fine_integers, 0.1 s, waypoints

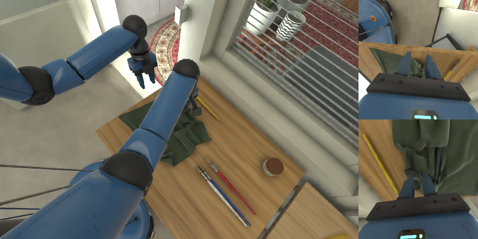R 577 23 56, 8 0 -100, -100 5 -8, 25. L 535 197 68, -1 -20 -98, 100 -8 0, 38. Base. Camera 293 -200 679, 35 27 -90, 76 -65 9
57674,2269,5569,-21290,22328,-833,2485,53528,19741,6752,22013,20362,-2151,3822,0,0,0

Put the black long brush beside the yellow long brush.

54093,6407,6223,-21902,22166,-429,2473,53923,21757,6669,22174,20099,-2319,3822,-59,26,-5
